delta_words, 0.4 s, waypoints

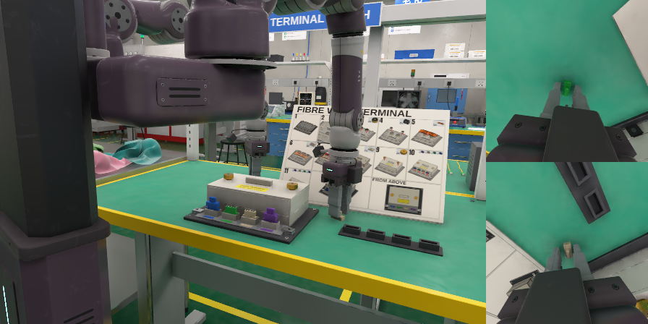R 241 285 792, 0 100 0, -78 0 -63, 26. L 44 283 1116, 0 100 0, 24 0 -97, 26. Base. Camera 308, 0 21 98, 100 -2 0

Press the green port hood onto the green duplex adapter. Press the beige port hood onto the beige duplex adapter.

R right 0 close 26 L near 1 close 26 B500500500
